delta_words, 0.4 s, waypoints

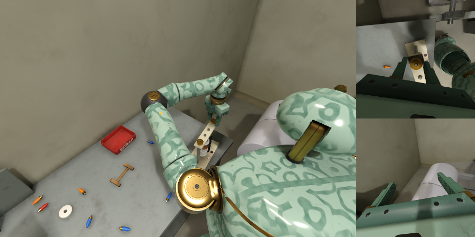R 582 586 701, 10 34 93, 99 -2 -10, 110. L 174 614 628, 0 100 0, 54 0 -84, 43. Base. Camera 1594, 0 69 72, 100 -1 0

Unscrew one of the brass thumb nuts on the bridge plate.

R right 1 down 1 tipaway 0 L up 1 cw 54 B500500500
